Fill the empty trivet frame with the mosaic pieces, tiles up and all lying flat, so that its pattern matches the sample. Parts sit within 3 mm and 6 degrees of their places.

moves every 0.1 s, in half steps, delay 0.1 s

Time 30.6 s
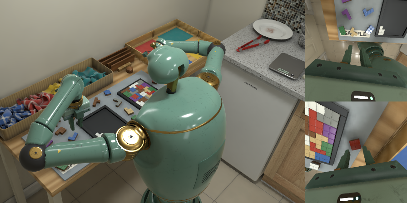C542 R528794630501600499507501600039e597727611 L439750485499600500581501558024e420715419

L487522504501538501500
L487522504500538500500
R501500499 L487522504500538500500
L487522504500538500500
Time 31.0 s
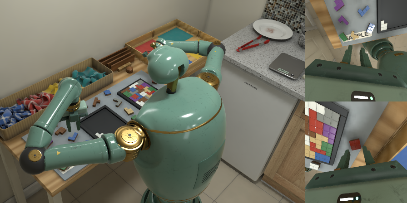C542 R528794630501600499507501600039e597727611 L436754486499600501594501534024e419719419

L487522504500538500500
L489522502500538500500
L489522502501538501500
L489522502501538501500
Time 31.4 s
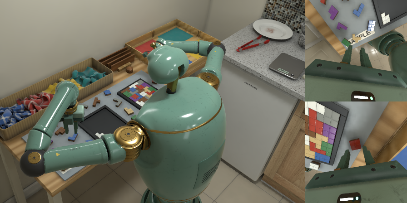C542 R528794630501600499507501600039e597727611 L432760487500600501600500503024e419723419

L487522504500540500500
L487522504500540500500
L487522504500538500500
L487522504500538500500
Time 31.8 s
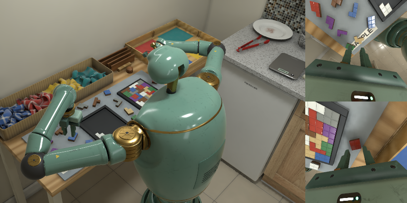C542 R528794630501600499507501600039e597727611 L429765488500600501597500474024e419727419

L486524502501538501500
L486524502501538501500
L487522504500538500500
L487520506500538500500
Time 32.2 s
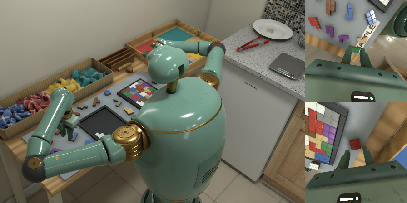C542 R528794630501600499507501600039e597727611 L426769488500600502588501452024e419730419

L486522505500538500500
L487522504501538501500
L489520502501538501500
L487520504501538501500
